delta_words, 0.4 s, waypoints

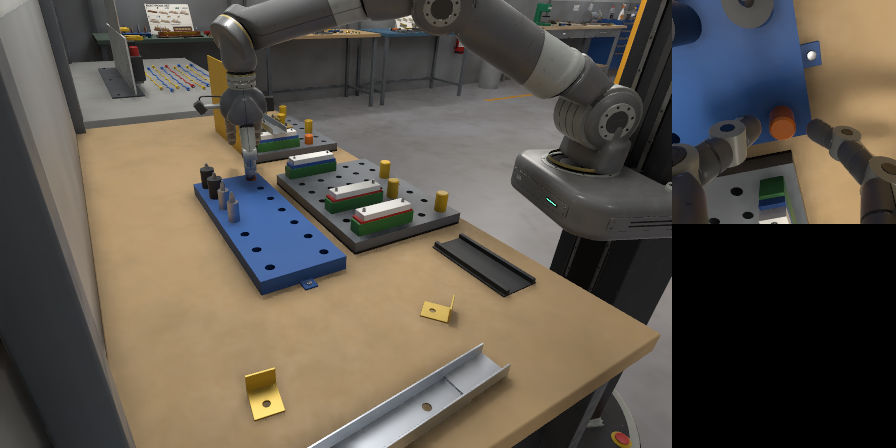R -194 355 923, 0 100 5, -27 -4 96, 39, tips 0 -32 176, 30 125 157, 0 30 178, -30 122 159. Base. Camera 1282, 1 48 87, 100 -3 0

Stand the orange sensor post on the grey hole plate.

R down 12 near 1 tipleft 1 close 1t500500500i500499500m500500500r500502498 B500500500
